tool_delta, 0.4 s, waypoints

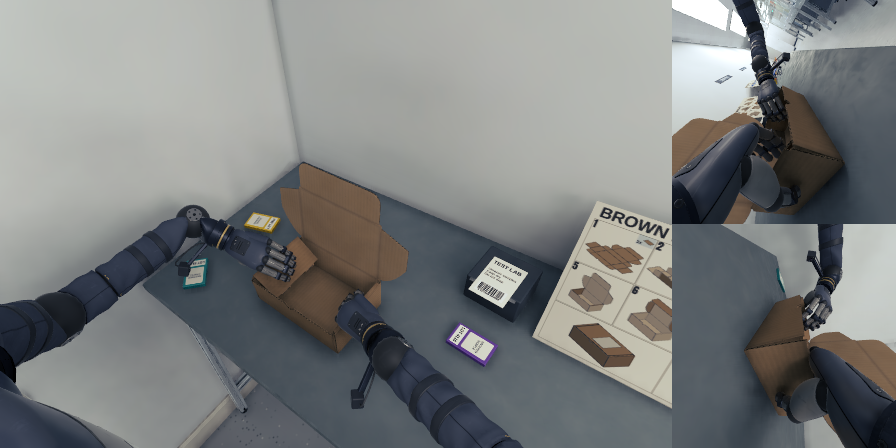R -11 778 508, 21 76 61, -80 -23 55, 4, tips 13 40 122, 21 58 124, 5 59 125, -12 62 121, -28 65 110. L -199 748 627, 52 83 21, -71 28 65, 49, tips 14 -15 124, 21 -79 126, 4 -79 125, -12 -80 121, -27 -82 109. Base. Camera 1655, -6 69 72, 100 9 0

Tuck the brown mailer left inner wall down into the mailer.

R506496510501496498496t506531484i499486494m500492497r500495498l500496499 L509508517500500500499t501500500i500500500m500500500r500500500l500499500 B500500500
